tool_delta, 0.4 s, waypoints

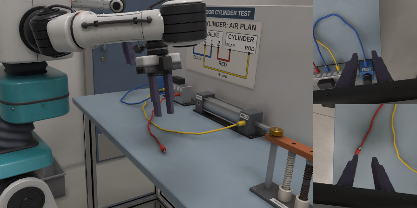R 31 293 852, 14 98 -17, 82 -2 57, 34. L -113 246 1412, 20 97 11, -49 0 87, 35. Base. Camera 404, 1 30 95, 100 -3 0

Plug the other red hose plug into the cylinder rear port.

R479476522507497518500 L500500500500500500500 B500500500
